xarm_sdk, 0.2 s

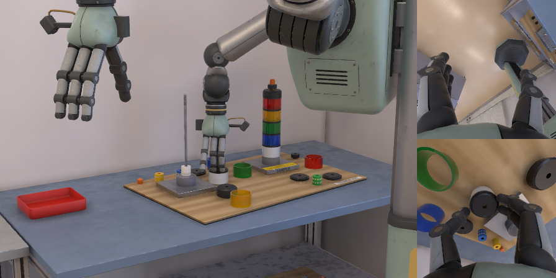R 502 -399 57, -4 11 -99, -26 96 12, 52, tips 0 -41 145, 23 27 146, 0 29 146, -23 91 138. L 338 446 405, 0 0 -100, 0 -100 0, 126, tips 0 76 145, 23 -74 147, 0 -74 147, -23 -74 147. Base. Camera -246 1357 608, 39 -89 -24, -92 -40 0
right.set_servo_cartesian([502.4, -398.9, 56.5, 173.2, -0.6, -165.0])
right.set_gripper_position(350)
right.move_thumb(0.0, -41.0, 145.0)
right.move_index(23.0, 26.8, 146.4)
right.move_middle(0.0, 28.5, 146.0)
right.move_ring(-23.0, 91.2, 138.5)
left.set_servo_cartesian([338.2, 445.7, 405.5, 179.9, 0.1, 0.0])
left.set_gripper_position(850)
left.move_thumb(0.0, 75.7, 144.9)
left.move_index(23.0, -74.1, 146.5)
left.move_middle(0.0, -74.1, 146.5)
left.move_ring(-23.0, -74.1, 146.5)
base.move(0.0, 0.0, 0.0)

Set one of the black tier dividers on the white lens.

right.set_servo_cartesian([501.3, -399.0, 55.6, 173.8, 3.3, -165.5])
right.set_gripper_position(507)
right.move_thumb(0.0, -49.2, 144.9)
right.move_index(23.0, 42.8, 146.4)
right.move_middle(0.0, 43.5, 146.0)
right.move_ring(-23.0, 98.7, 132.8)
left.set_servo_cartesian([338.5, 446.0, 405.4, 179.9, 0.1, 0.0])
base.move(-0.1, 0.0, 0.0)
